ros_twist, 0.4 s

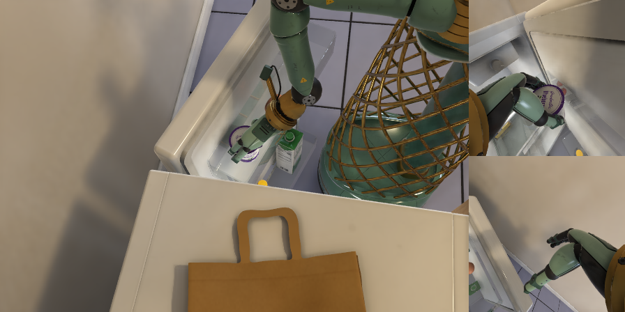R 359 6 1091, 0 0 -100, 100 0 0, 81, tips 13 -10 103, 18 89 104, 3 89 105. L 389 243 712, 38 -20 -90, -46 -89 0, 55, tips 13 -6 104, 18 -73 105, 3 -74 105. Camera 254 611 1518, 17 -38 -91, -98 -18 -10

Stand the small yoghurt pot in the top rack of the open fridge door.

right_twist: {linear: {x: 0.000, y: 0.000, z: 0.000}, angular: {x: 0.00, y: 0.00, z: 0.00}}
right_gripper: {position: 0.081}
right_thumb: {thumb_x: 0.000, thumb_y: 0.000, thumb_z: 0.000}
right_index: {index_x: 0.000, index_y: 0.000, index_z: 0.000}
right_middle: {middle_x: 0.000, middle_y: 0.000, middle_z: 0.000}
left_twist: {linear: {x: -0.002, y: 0.001, z: -0.012}, angular: {x: 0.00, y: 0.00, z: 0.00}}
left_gripper: {position: 0.041}
left_thumb: {thumb_x: 0.000, thumb_y: 0.000, thumb_z: 0.000}
left_index: {index_x: -0.004, index_y: 0.001, index_z: 0.002}
left_middle: {middle_x: 0.000, middle_y: 0.000, middle_z: 0.000}
